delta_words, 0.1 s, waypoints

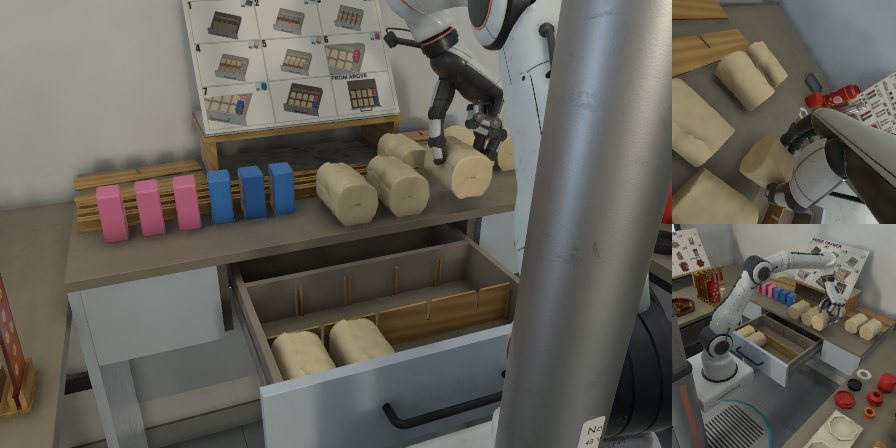R 224 353 990, -10 94 -32, 92 21 33, 56, tips 22 25 177, 34 102 179, 9 103 178, -14 58 87, -30 57 78. Base. Camera 583, -1 44 90, 100 1 0

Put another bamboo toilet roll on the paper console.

R left 7 down 9 away 19 tipaway 1 close 15t500505500i499498499m500497499r500500501l500500501 B500500500
